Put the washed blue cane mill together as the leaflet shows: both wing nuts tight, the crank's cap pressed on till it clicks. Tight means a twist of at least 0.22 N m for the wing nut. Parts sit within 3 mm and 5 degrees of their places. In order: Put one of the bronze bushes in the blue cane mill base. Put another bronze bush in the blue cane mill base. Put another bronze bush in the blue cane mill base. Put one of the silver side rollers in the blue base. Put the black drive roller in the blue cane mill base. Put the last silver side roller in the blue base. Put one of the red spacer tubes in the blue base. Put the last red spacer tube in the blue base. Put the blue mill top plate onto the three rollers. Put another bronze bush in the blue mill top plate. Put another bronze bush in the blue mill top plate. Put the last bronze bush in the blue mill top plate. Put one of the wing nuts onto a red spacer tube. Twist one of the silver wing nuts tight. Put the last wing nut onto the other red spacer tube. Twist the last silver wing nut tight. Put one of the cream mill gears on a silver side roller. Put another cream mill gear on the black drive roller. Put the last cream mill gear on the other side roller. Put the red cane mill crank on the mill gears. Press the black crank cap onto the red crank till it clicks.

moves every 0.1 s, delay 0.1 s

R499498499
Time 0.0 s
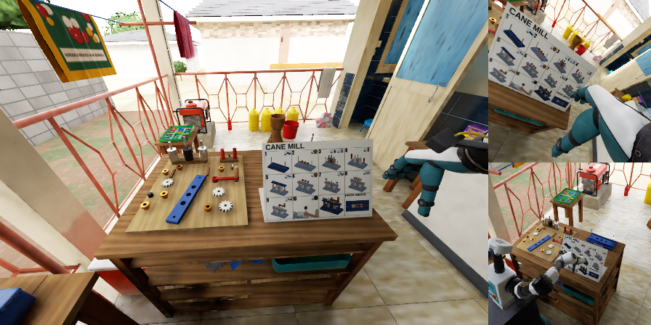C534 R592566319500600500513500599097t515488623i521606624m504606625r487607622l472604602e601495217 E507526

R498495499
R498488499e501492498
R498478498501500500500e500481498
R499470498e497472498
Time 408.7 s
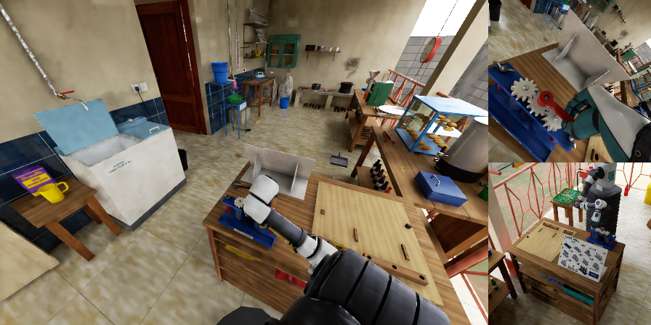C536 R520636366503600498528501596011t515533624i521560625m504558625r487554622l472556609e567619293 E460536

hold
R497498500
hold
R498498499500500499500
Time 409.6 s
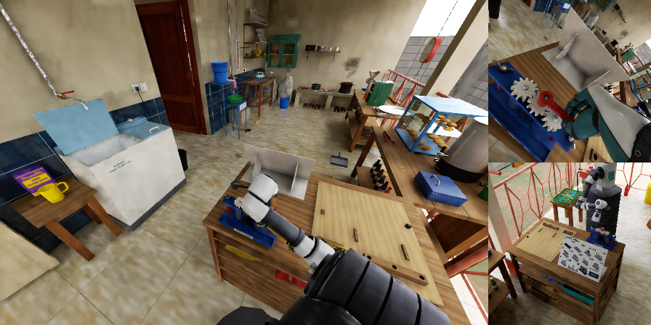C536 R520636366504600497528501596011t515533624i521560625m504558625r487554622l472556609e565620293 E460536

hold
hold
hold
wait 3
R499501499
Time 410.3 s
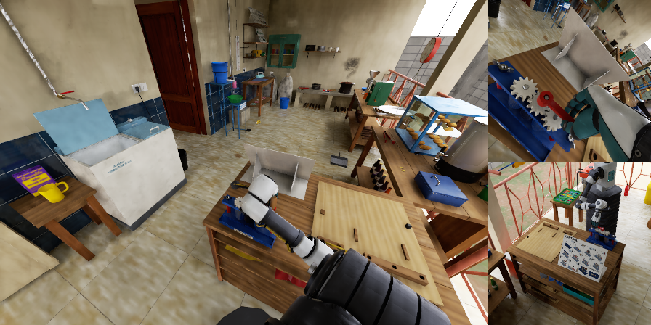C536 R520636366505600497528501596011t515533624i521560625m504558625r487554622l472556609e564621293 E460536

R499504499
R499506498500501500500
R498506498500502500500
R498506498500503499500
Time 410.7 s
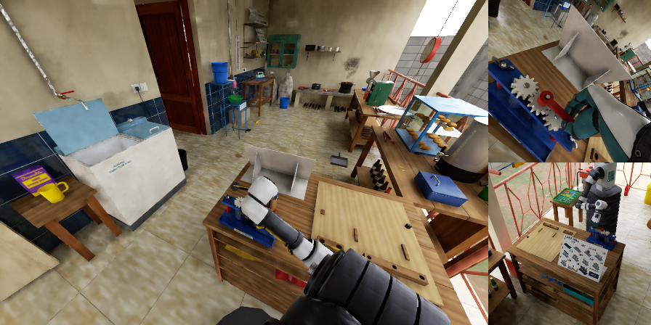C536 R520638366505600497528501596011t515533624i521560625m504558625r487554622l472556609e564622291 E460536

R498506499
R498503499500502499500
R499501499
hold
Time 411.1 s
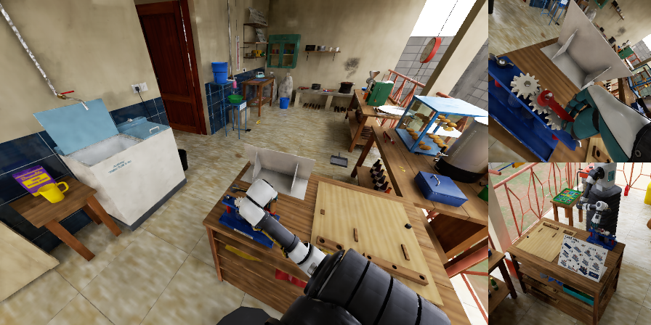C536 R520641365506600497531501595011t515533624i521560625m504558625r487555622l472556609e561624289 E460536

hold
Rt500509497i500495498m500498499r500498499
Rt500501500i500500501m500499500r500499500
Rt500498500i500502500m500502500r500502500l500502500
Rt500496500i500504500m500504500r500504500l500505500
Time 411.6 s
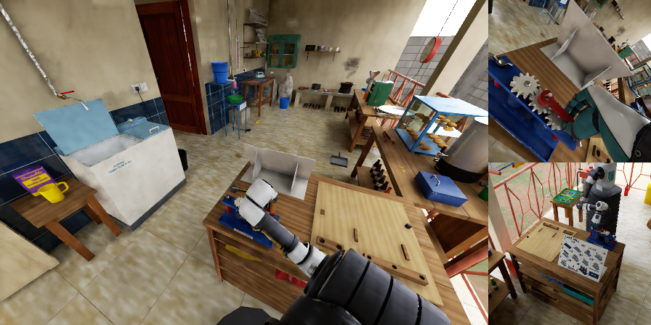C536 R520641365506600497532501595013t515532624i521560625m504558625r487555622l472556609e560625289 E460536

Rt500491499i500511499m500509499r499520501l499513500
Rt500491500i500512500m500512500r500515500l500511501
Rt500494500i500507500l500510501
Rr501502499l501507500
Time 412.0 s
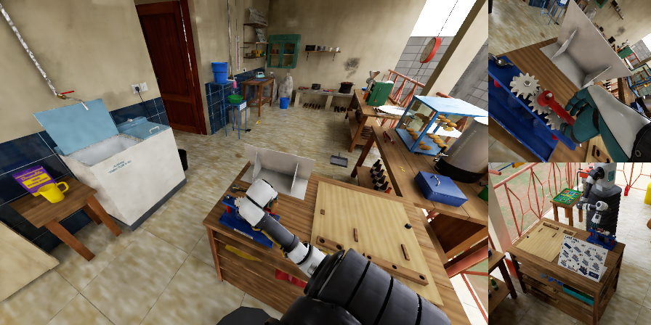C536 R520641365506600497532501595029t515524624i521570625m504566625r487570623l472567609e560624289 E460536

Ri500499500
hold
R499495500
R499488500
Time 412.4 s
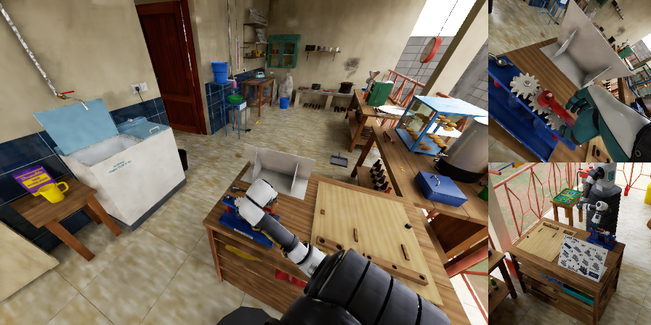C536 R520641365506600497532501595035t515522624i521572625m504571625r488572622l472574609e560625289 E460536

R499482499
R499480499
R500483502
R505487508500500501500
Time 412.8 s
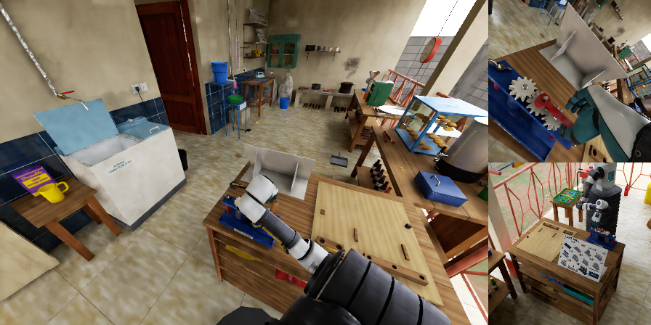C536 R520636365506600497531501595035t515522624i521571625m504572625r488572622l472574609e561623292 E460536

R511494517
R519501527500501501500
R524507534
R527510538501501501500
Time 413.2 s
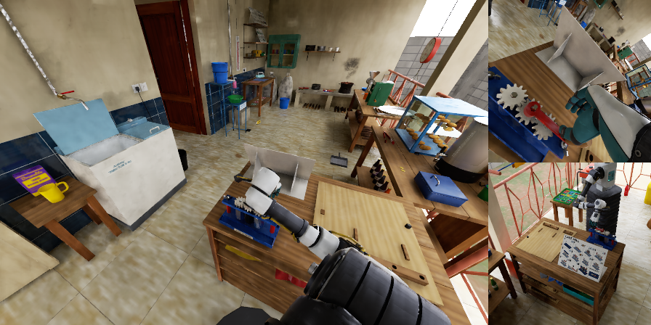C536 R525633372505600497532502595035t515522624i521571625m504572625r488572622l472574609e571613299 E460536

R527512539
R527513539501501501500
R524511534
R519508526502500501500
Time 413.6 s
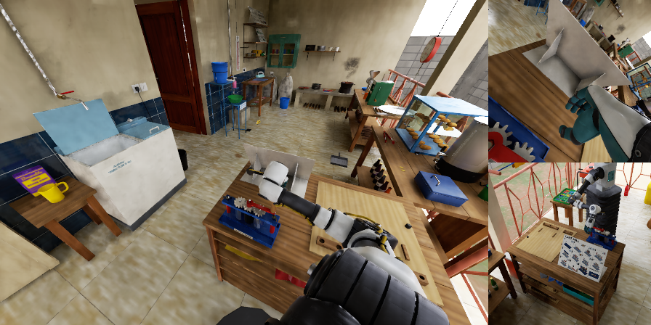C536 R536639387504600497533502594035t515522624i521571625m504572625r488572622l472574609e580601305 E460536

R512505516
R506502507
hold
hold
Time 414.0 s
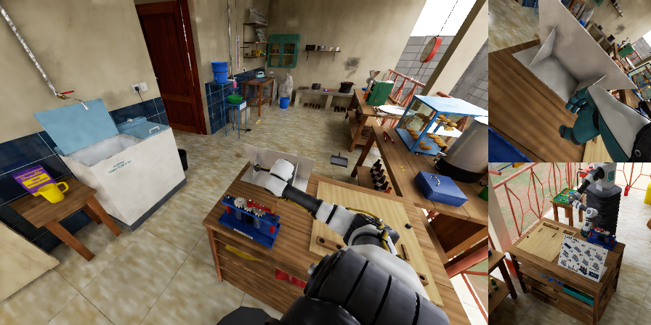C536 R542641395503600498533501594035t515522624i521571625m504572625r488572622l472574609e581599306 E460536

hold
B500500499
B501497493
B503492482
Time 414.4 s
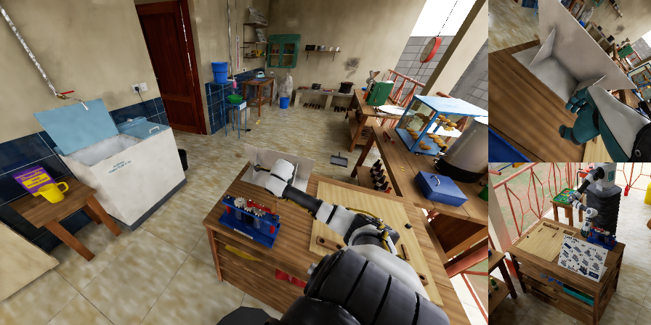C536 R542641395503600498533501594035t515522624i521571625m504572625r488572622l472574609e581599306 E460536

B506485468
B508479456
B509474446
B510470437
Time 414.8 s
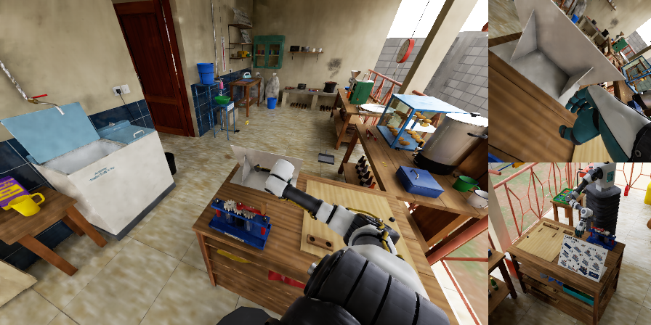C536 R543641396503600499533500594035t515522624i521571625m504572625r488572622l472574609e582599307 E460536

B511468430
B511466425
B512465424
B512465426
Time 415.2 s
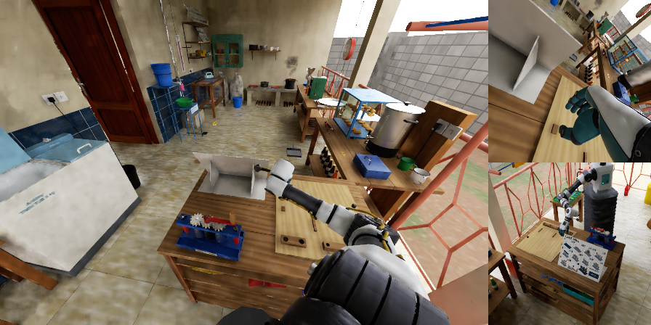C536 R542642395503600498533501594035t515522624i521571625m504572625r488572622l472574609e581599306 E460536

B511467430
B510470435
B509474443
B507478454
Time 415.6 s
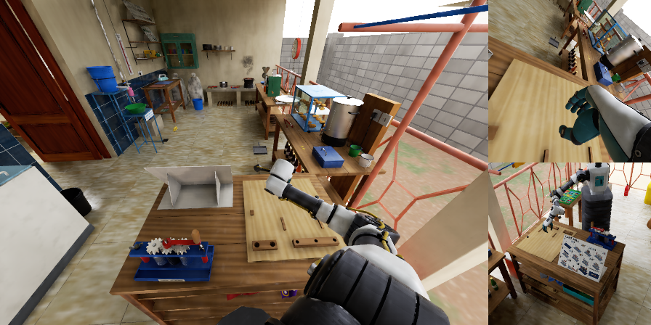C536 R542642394503600498533501594035t515522624i521571625m504572625r488572622l472574609e581599305 E460536

B506484466
B504491479
hold
hold
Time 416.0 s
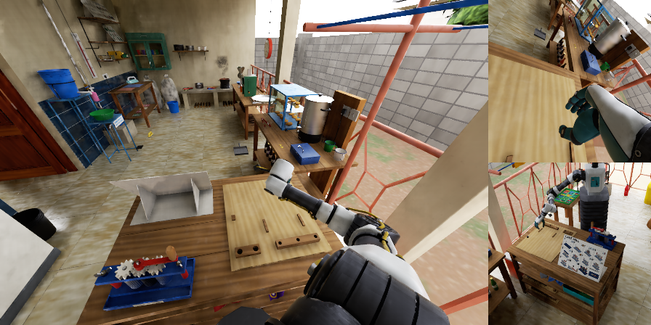C536 R541642394503600498533501594035t515522624i521571625m504572625r488572622l472574609e580599305 E460536

hold
hold
hold
R508505505
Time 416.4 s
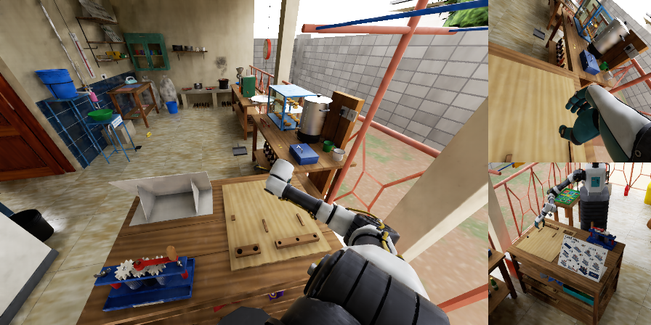C536 R542641395503600499533500594035t515522624i521571625m504572625r488572622l472574609e581599306 E460536

R516511510500500501500
R526519515
R531522519501500501500
R535525521
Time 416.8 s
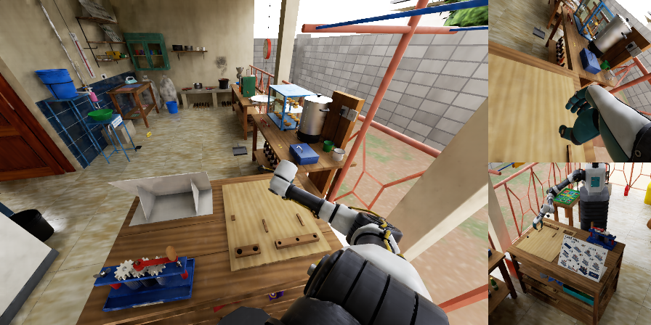C536 R547646398502600498533501594035t515522624i521571625m504572625r488572622l472574609e582597306 E460536

R535526522
R535526522501501500500
R534526521
R534525521501501500500
